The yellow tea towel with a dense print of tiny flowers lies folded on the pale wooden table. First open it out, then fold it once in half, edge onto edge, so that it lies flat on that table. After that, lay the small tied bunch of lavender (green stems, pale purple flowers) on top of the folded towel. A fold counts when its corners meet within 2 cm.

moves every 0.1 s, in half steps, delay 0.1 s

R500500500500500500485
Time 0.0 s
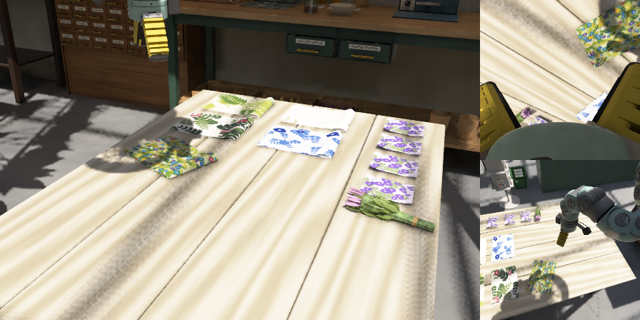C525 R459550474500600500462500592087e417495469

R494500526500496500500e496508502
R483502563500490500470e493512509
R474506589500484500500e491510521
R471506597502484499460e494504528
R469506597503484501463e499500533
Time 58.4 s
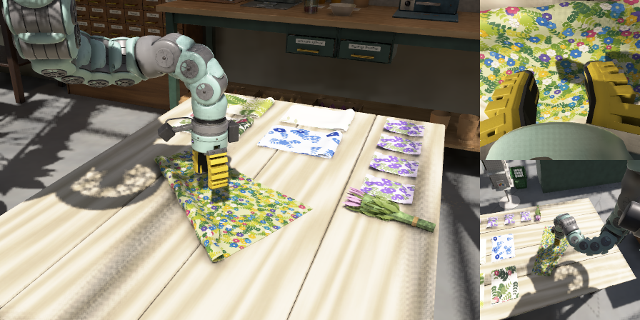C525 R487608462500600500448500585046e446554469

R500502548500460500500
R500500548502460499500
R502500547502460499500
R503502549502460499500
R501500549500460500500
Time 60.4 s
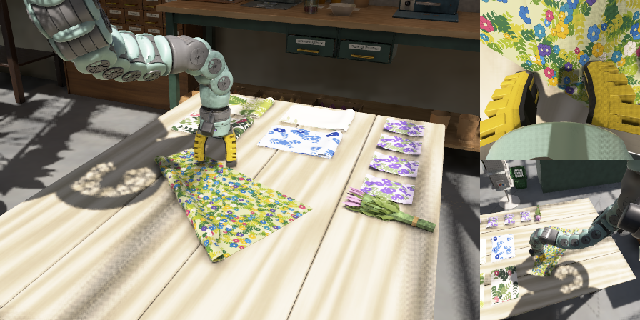C525 R488617500500600500400500498046e454555478

R501502497
R502506495
R500510496
R501510497
R500510500
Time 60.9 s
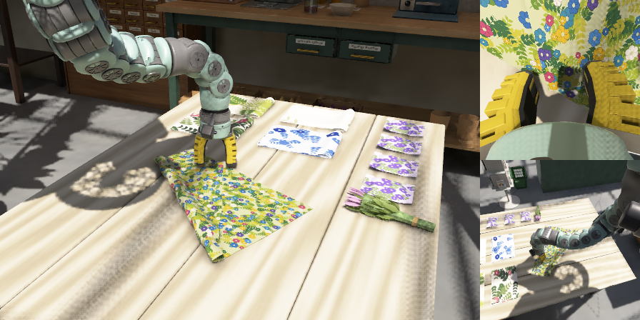C525 R488619499501600500400501499046e454555477

R500512500
R498512501
R497512499
R498512501
R500512500
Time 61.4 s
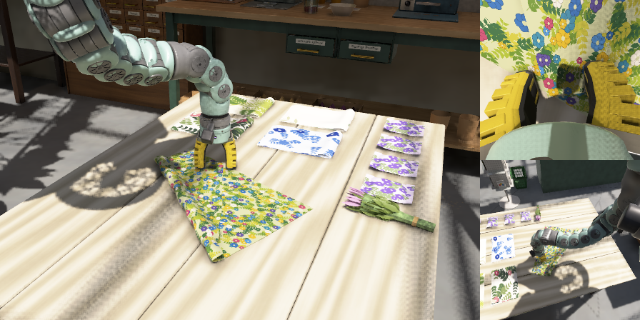C525 R488622499500600500400500499046e456556477

R500500500500500500497
hold
hold
hold
hold
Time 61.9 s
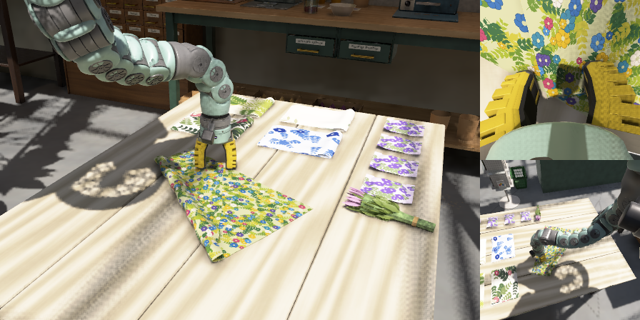C525 R488621499500600500400500499045e456556477

hold
R497502499
R495502498500500500490
R491502499500500500490
R488502498500500500490
R487502499
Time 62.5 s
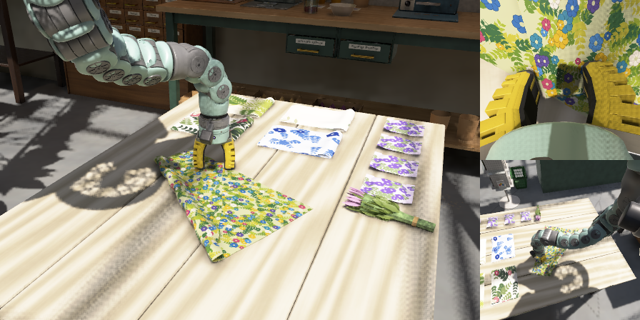C525 R487621499500600500400500499039e454557477

R487504499500500500490
R488504498500500500490
R487502499500500500490
R488502498499500498490
R488504498499500498490
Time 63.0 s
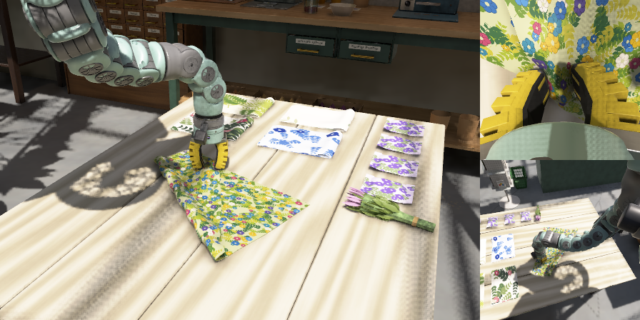C525 R484621499500600500400500499021e450557477

R491504499498500501490
R495502498498500501491
R497502499500500500493
R499500498500500500495
R500498500
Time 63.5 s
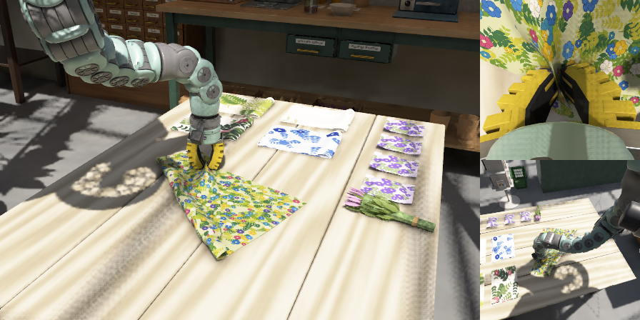C525 R483622499500600500400500499003e449557477

R501496502
hold
R500498500
hold
hold
R500500500500500500506
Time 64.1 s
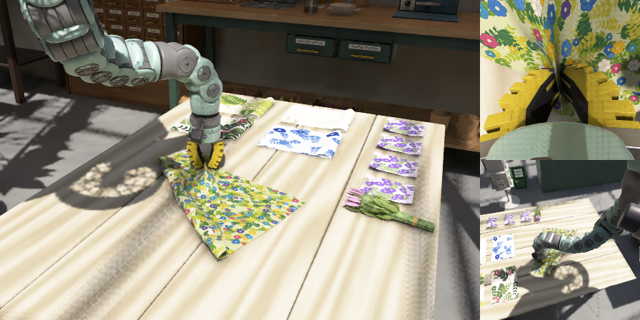C525 R483621499500600499400500499003e449557477

hold
hold
hold
R500500500500500500495
R500500500500500500495
R500500500500500500495
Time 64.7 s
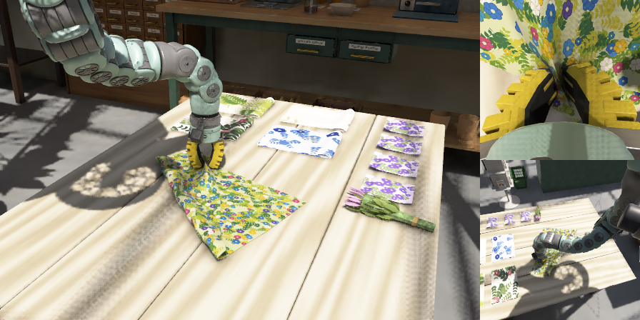C525 R483621499500600499400500499009e449557477

hold
hold
hold
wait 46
R500502500500500500506
hold
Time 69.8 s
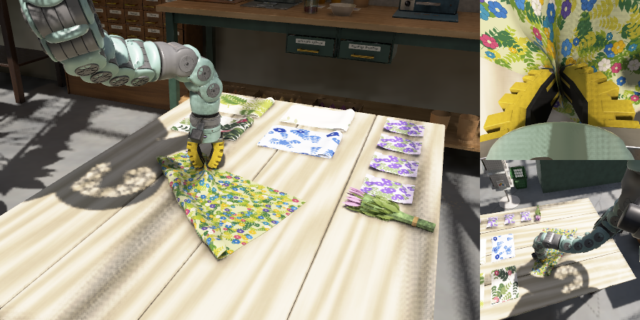C525 R483621499500600499400500499003e449557477

hold
hold
hold
hold
hold
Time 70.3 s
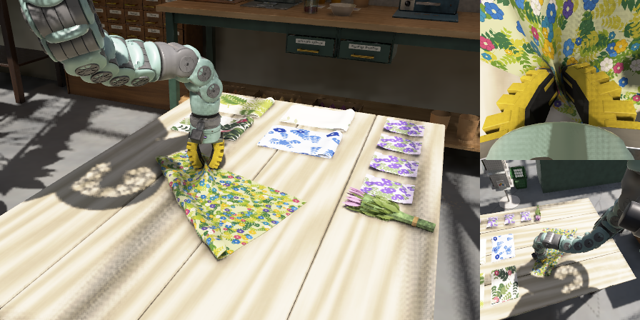C525 R483621499500600499400500499007e449557477

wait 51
R500496500500500500497
R500492500
R500492500
R500494500
hold
R500498500500500500505
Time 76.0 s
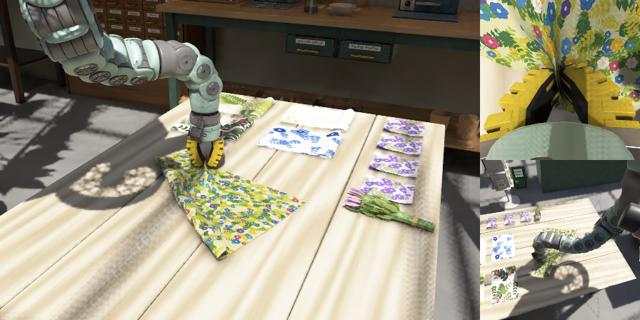C525 R482620499500600499400500499003e448557478

hold
hold
hold
R503500501500500500497
hold
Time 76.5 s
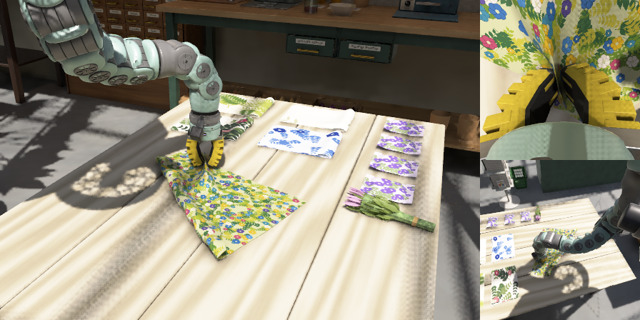C525 R483619499500600499400500499006e448556478

hold
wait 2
R500500500500500500505
hold
R500498500
hold
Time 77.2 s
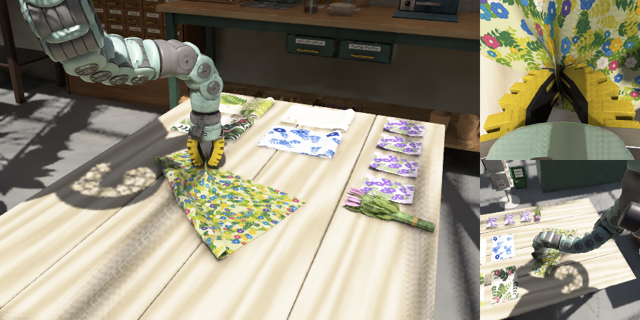C525 R483619499500600499400500499003e449556478

R500498500
R499498498
hold
hold
R501500502500500500490
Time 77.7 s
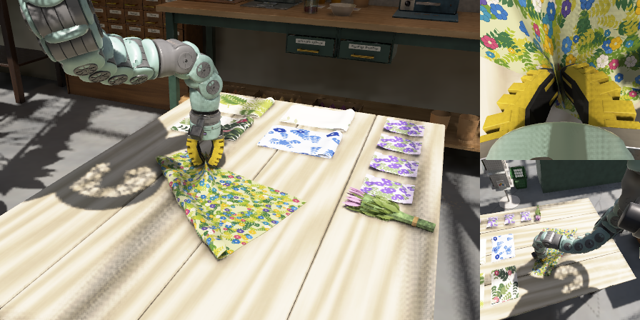C525 R483619499500600499400500499006e448556478

hold
hold
hold
hold
hold
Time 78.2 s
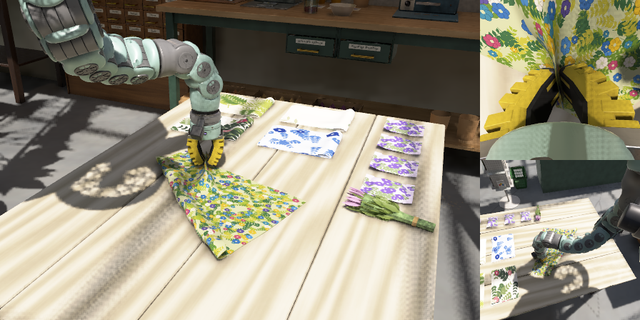C525 R483619499500600499400500499001e448556478

hold
hold
R487496495498492501500
R475492491496484502500
R462492487495478504500
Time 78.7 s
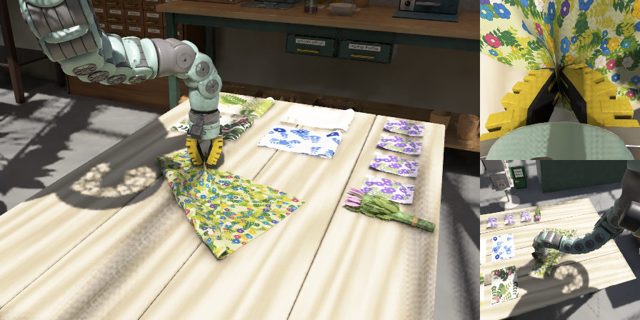C525 R480618498500600499400500493001e446556478

R457490485492472506500
R452488483492470506500
R452490483492470506500
R469494487493480505500
R490498496
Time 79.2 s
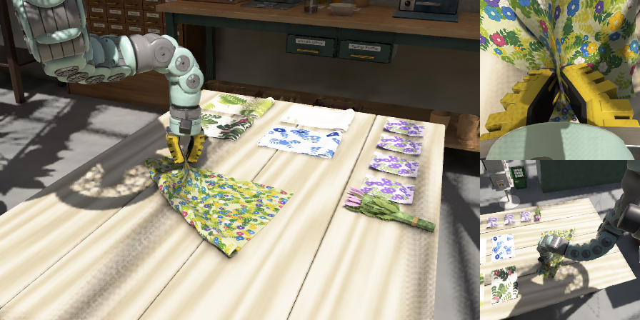C525 R469615495496600493404494471001e436555478

hold
hold
hold
hold
hold
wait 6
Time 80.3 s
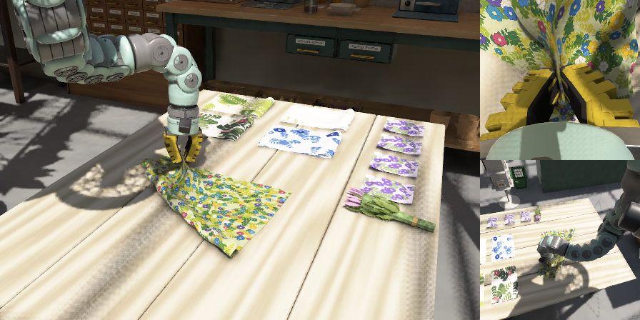C525 R470615495496600492405493471001e436555479

hold
hold
hold
hold
hold
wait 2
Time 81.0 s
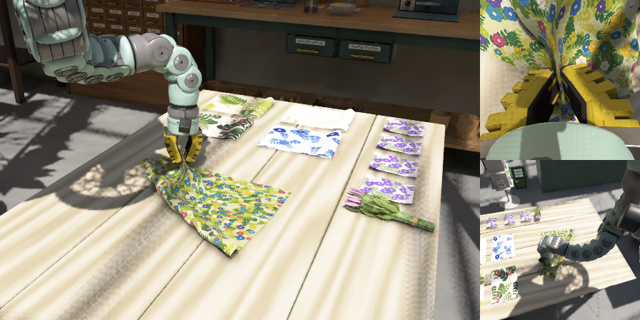C525 R470615495496600492405493471001e436555479

hold
hold
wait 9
R524502510503512497500
R544504518507524495500
R559504523508530494500
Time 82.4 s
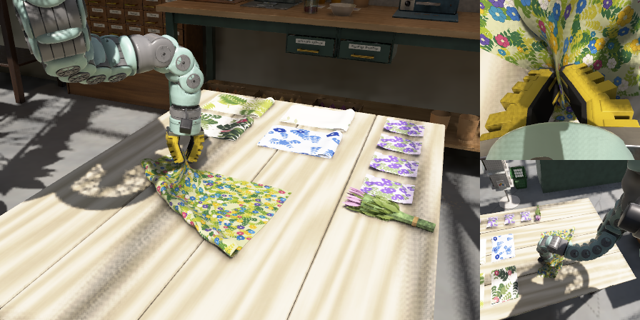C525 R474616497497600494403496478001e440556479

R554504521508530494500
R544506518507526497500
R538502514507522497513
R521502509
R506500504502506499500
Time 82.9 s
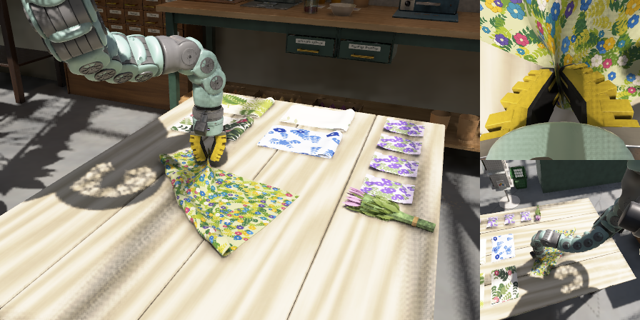C525 R485617500500600499400500498001e451555478

hold
hold
hold
hold
hold
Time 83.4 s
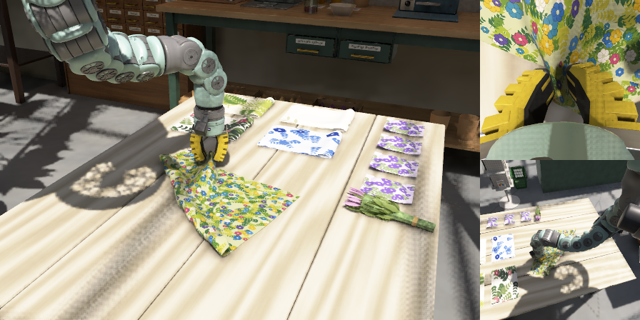C525 R485617501500600500400500499015e451555478

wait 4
R504496498500500500515
R506490500502498499530
R509482501
R509474501500500500500
R513460499
R513450501
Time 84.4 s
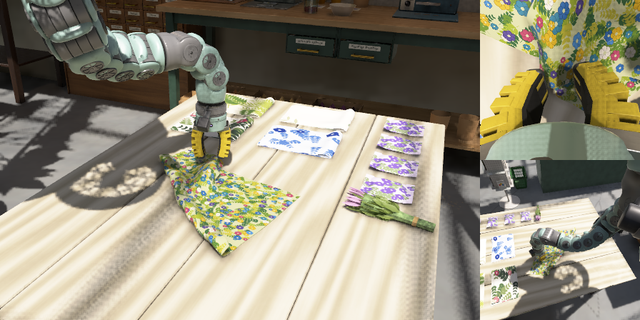C525 R487611500500600500400500499041e451553479

R511448500
R509454501
R504472500
hold
hold
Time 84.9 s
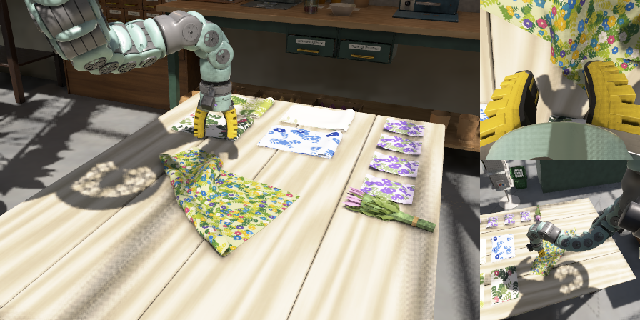C525 R488602501500600501400500499046e451548481

hold
hold
R478512526500500500486
R458524554500500500473
R445530570
R449530564500500500470
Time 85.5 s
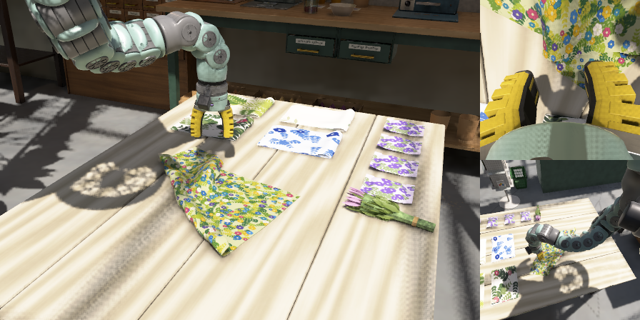C525 R483605507500600500400500499045e450549484

R456534555
R466538542
R477540529
R485538515
R492524508503500501500
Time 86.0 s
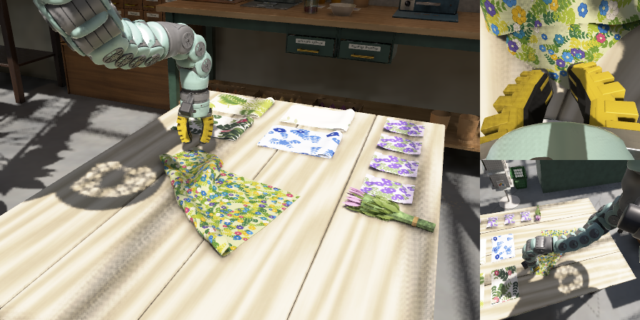C525 R475616518501600499400501499018e453550486

hold
hold
hold
hold
R500504500
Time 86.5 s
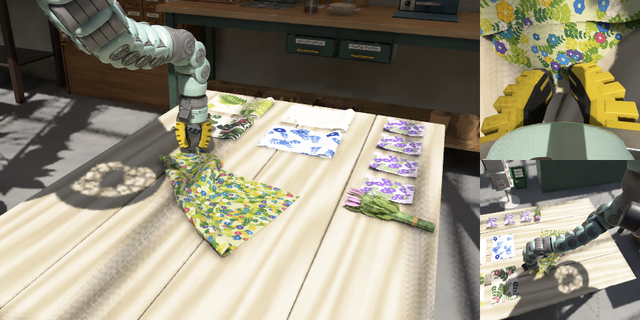C525 R475617519500600500400500499018e453551486

R500510500
R500512500
R499512498
R502510499
R500510500
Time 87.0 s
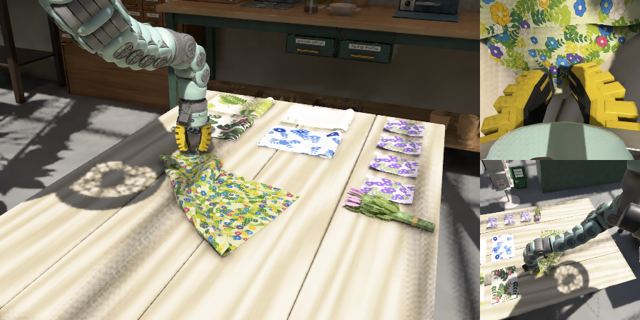C525 R475620519500600500400500499018e455551486

R500510500
R498512501
R498512501
R500512500
R499500498500500500496
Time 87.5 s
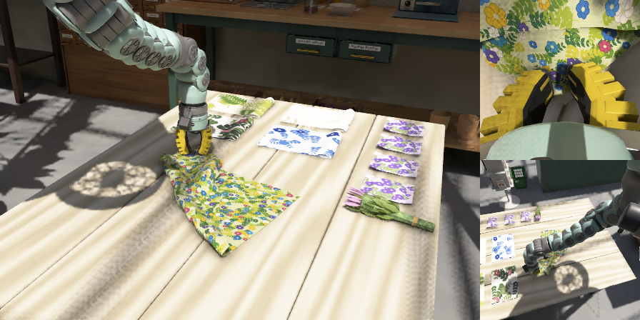C525 R475622519501600500400501499017e457551486

hold
hold
hold
R500500500500500500492
R500500500500500500492
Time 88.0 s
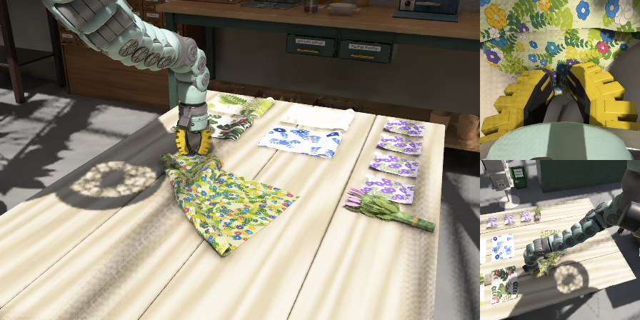C525 R475622519501600500400501498012e456551486

R500500500500500500504
R499502498
hold
hold
R500500500500500500497
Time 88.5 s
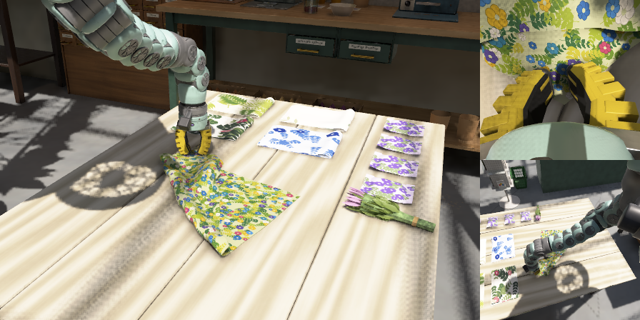C525 R475622519501600500400501498017e456552486

hold
hold
R500502500
R492502501500498500500
R481502506500496500500
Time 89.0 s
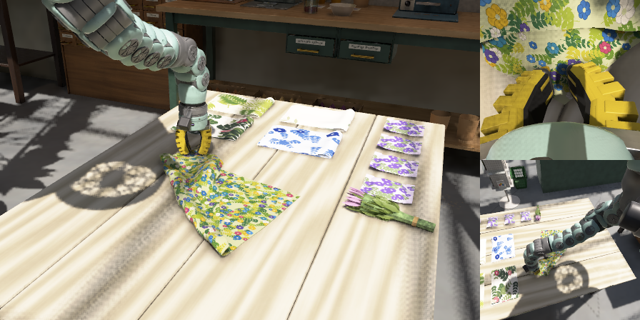C525 R474622519501600500400501498017e456552486

R465502510500492500500
R458502513500490500500
R453502513500490500500
R456502514500490500500
R460502512500490500500
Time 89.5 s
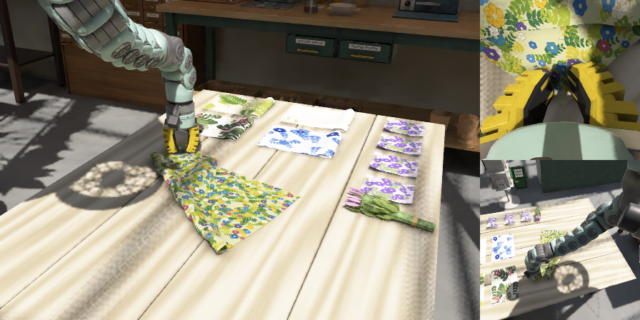C525 R465622522501600500400501490017e449552488

R465500510500492500500
R474500506
hold
R501498502
R502496499500500500528
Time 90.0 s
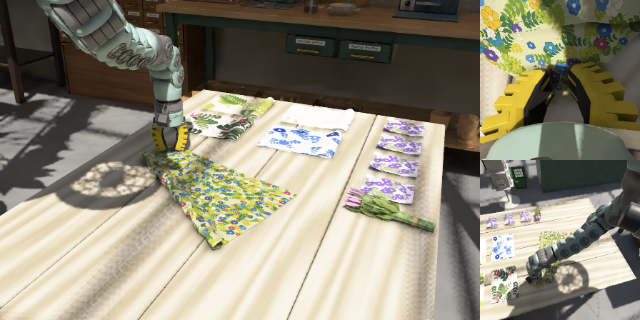C525 R460622524501600500401501487017e446552489

R501484502
R500470500
R503450501
R504432500
R502444499
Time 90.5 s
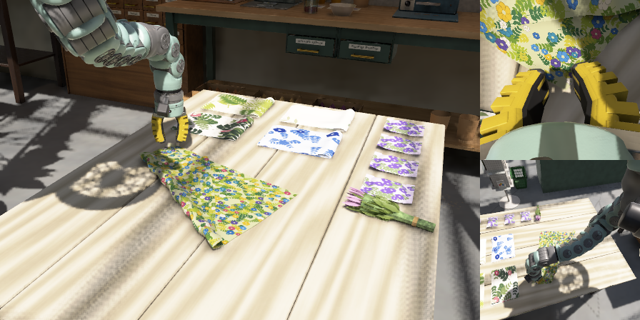C525 R460610524500600500401500487039e440548489

R499472498
hold
hold
hold
hold
R528504478
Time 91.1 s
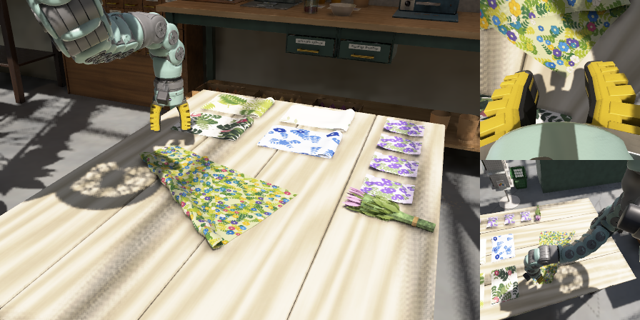C525 R460608524501600500401501487046e438547489

R556506457500502500500
R575508445499504498500
R570510449
R560518458501502497500
R548528465
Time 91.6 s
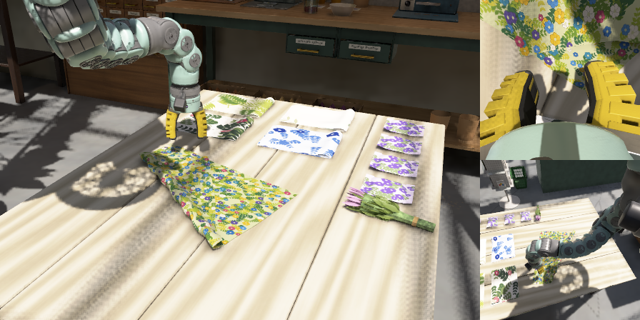C525 R474610513501600500401501488046e444550484

R528536480
R515536489
R507524495
hold
hold
